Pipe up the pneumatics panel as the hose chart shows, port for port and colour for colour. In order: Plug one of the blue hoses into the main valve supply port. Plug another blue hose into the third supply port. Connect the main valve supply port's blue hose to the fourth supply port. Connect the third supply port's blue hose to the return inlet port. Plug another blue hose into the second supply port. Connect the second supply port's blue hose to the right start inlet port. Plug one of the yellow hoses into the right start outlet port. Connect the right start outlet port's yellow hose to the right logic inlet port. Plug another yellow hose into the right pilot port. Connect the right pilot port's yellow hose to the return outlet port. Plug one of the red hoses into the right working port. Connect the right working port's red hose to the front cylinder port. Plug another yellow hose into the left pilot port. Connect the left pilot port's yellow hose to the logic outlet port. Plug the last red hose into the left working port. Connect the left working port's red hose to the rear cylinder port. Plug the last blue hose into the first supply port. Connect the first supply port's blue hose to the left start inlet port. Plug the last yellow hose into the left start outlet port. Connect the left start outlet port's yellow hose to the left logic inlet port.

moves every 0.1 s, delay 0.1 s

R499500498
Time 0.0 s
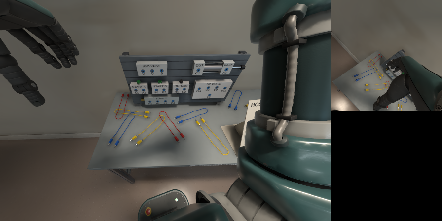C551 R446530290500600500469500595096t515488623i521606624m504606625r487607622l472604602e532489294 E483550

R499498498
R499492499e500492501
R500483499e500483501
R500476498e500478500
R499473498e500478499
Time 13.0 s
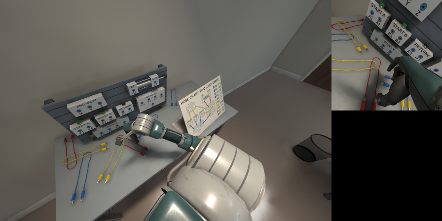C549 R454641322502600503424500565036t516510617i516580612m506543574r490540566l479539560e546626301 E450548

R502515520528491478500t501511493i501490498
R503516521529491479500t500510498i500495500
R503517520528492481500t500505499i501495500
R503518518526492484500
R502518515524493486500i500497500
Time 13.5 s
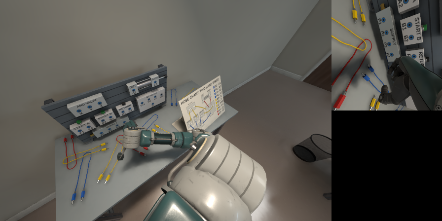C549 R456649335532579553415500552018t517523607i517569608m506543574r490540566l479539560e542623307 E450548

R502519512521493488500t500501500
R501522508516494492500t501503500i500499500
R501526504510495495500t501504500
R501522500505497498500t500504499i501495498m500500499r500501500l500500499e503500499
Rt500501500i500500499m500501500l501500500
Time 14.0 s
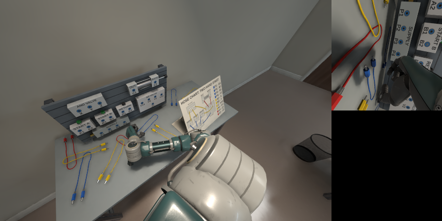C549 R457660341536554576410500543014t517526606i517567608m506543574r490540566l479539560e543624306 E450548

Ri500501500
R500500498
R500500499500499500500
hold
R500499499500500500500t500501500
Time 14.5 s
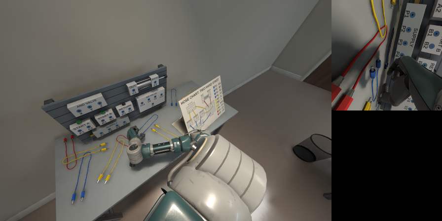C549 R457661342535553577409500542014t517527606i518567607m506544574r490540566l479539560e543623307 E450548

B498504498
B493514492
B487529483
B481542475
B478550471
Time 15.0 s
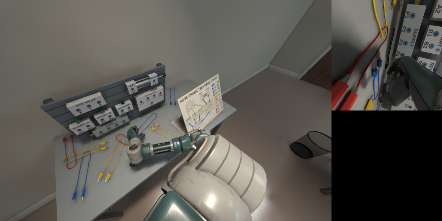C549 R457661340535553577409500542013t517527606i518567607m506544574r490540566l479539560e542623301 E450548

B477551471
B480545474
B485534479
B492519488
hold
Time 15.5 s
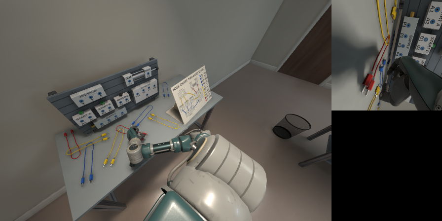C549 R457661342535553577409500542013t517527606i518567607m506544574r490540566l479539560e543624308 E450548

hold
hold
hold
hold
hold
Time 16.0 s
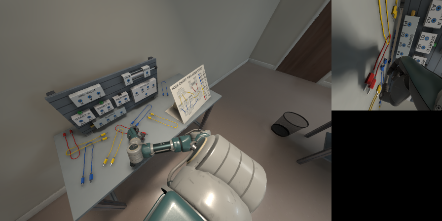C549 R457661341535553577409500542013t517527606i518567607m506544574r490540566l479539560e543623306 E450548

hold
hold
R500495503493502503500t500499500i500501500
R499491507486503507500
R498491513480503510500
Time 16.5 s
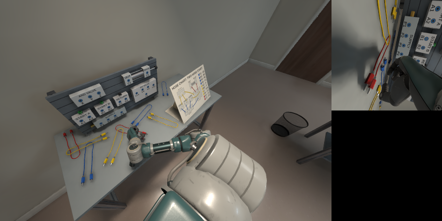C549 R457660342535559572410500544013t517527606i518567607m506544574r490540566l479539560e544622308 E450548

R499493519476503512500
R498494524472504515500
R497495528470504517500
R496495530468504519500
R497495531467504520500
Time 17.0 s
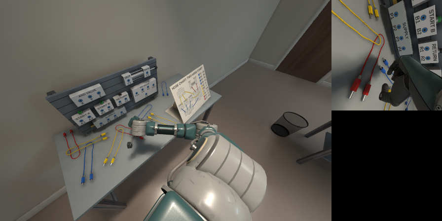C549 R455659351522590539413501549014t517527606i518568607m506544574r490540566l479539560e548616314 E450548

R497496530467504521500
R497497529469504520500
R497499526473504518500
R498502522477504516500
R499508514482503513500
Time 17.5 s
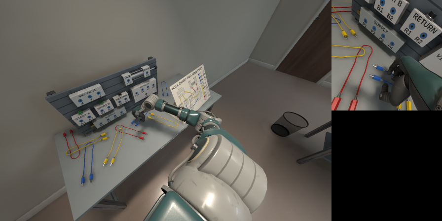C549 R452659366487597479417501555014t517527606i518568607m506544574r490540566l479539560e548609320 E450548

R499512508487503510500
R500510502
R500503499498501502500
hold
hold
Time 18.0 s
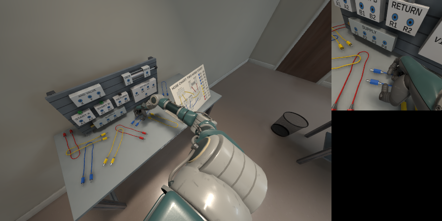C549 R451662369475590464418500558014t517527606i518568607m506544574r490540566l479539560e545611319 E450548

R496507491
R492513484
R490516480
R491514483
R495514489
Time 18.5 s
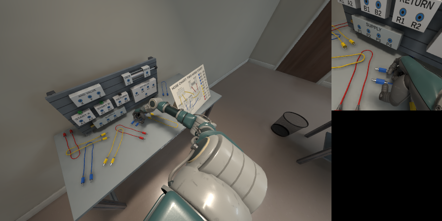C549 R448668363475590464418500558014t517527606i518568607m506544574r490540566l479539560e544615316 E450548

R499512494
R504508495
R508504494
R509503493
R507504494
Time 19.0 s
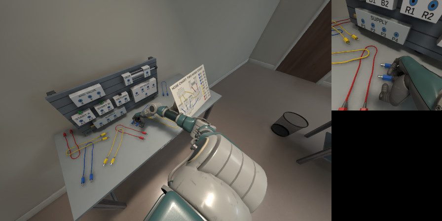C549 R449673360475590464418500558014t517527606i518568607m506544574r490540566l479539560e546616314 E450548

R502505497
R498505500
Rm500499500
hold
Rm500500501
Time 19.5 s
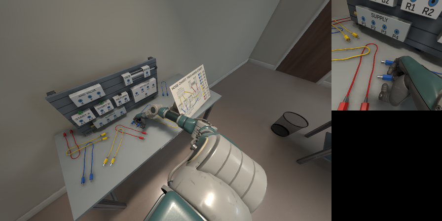C549 R450674360475590464419500558014t518527606i518568607m506544573r490540566l479539560e545617314 E450548

hold
Rt499503500i500498500
Rt499505500i500495500
hold
Ri500501500
Ri500502500
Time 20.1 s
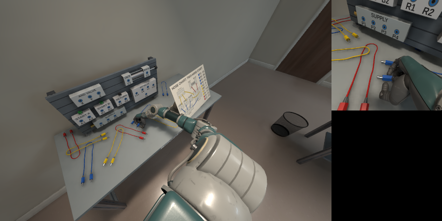C549 R450674360475590464419500558009t518530606i518565608m506543573r490540566l479539560e545617314 E450548

hold
Rt500502500
Rt500503500
hold
hold
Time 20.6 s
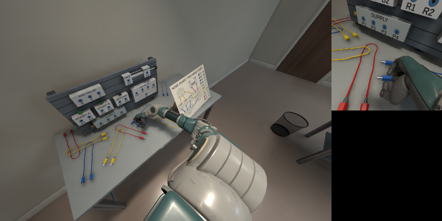C549 R450674360475590464419500558007t518533606i518566607m506544573r490540566l479539560e545617314 E450548

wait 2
Rt500501501
Rt500497500
Rt500501499i500496499m500500499r500500499l500500499
Rt500505497i501492497m500500497r500500497l500500497
Rt501509496i502490496m500500497
Ri502491497m500500497r500500497l501500497
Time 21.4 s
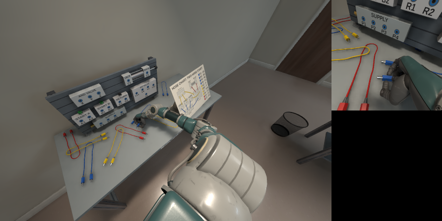C549 R450674360475590464418500558003t518535605i518563606m506544571r490540564l479539558e545617314 E450548

R500501498t500508497m500500497r500500497l501500498
Rm500500497l501500498
Rt500508496i501492497m500500497r500500497l500500498
Rt501511495i501490496m500500497l500500498
Rt501517491i502484492m500500497r500501497l500500498
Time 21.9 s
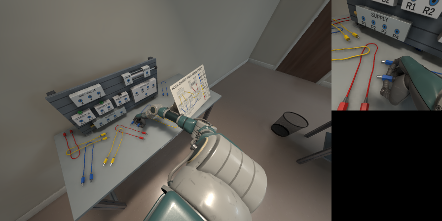C549 R450674360475590464418500558002t518536605i519562606m506544567r490540560l479539554e545617314 E450548

Rt502518490i503484491l500501498
Rt502518489i502484491m500501498
Rr499501498l500501499
Rl500501499
Rr500501499
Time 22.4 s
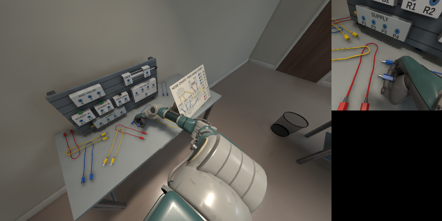C549 R450675360475590464418500558000t518537604i518560605m506545564r490541557l479540552e545617314 E450548

hold
R502495497t502515492i503486494m500500499r500502499
R504485494t501513493i502488495e512492504
R504470492500501500500t501511494i502489495l500501499
R503458491499504500500t500508496i501492496
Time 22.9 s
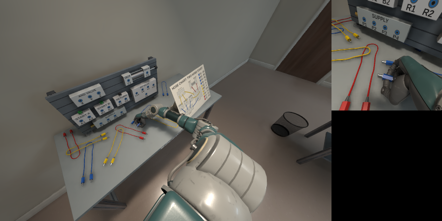C549 R451672359475590464419500558000t518538605i518560607m506545563r490543556l478541551e548615314 E450548

R500448492499507501500t500507497i501493497
R497441493498509502500i501492497
R494436494497511502500t501509495i502491496
R492435495497512502500t502510495
R492435495497512503500i502490495
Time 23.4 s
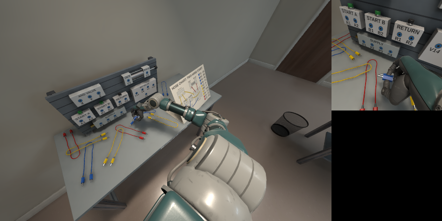C549 R449641356467588466429501570001t517537606i518560607m506545562r490543555l478542550e557605319 E450548

R492436495497512503500
R493436495498513503500t501510495
R493436495498513503500
R492436494498512503500
R492436494498512503500
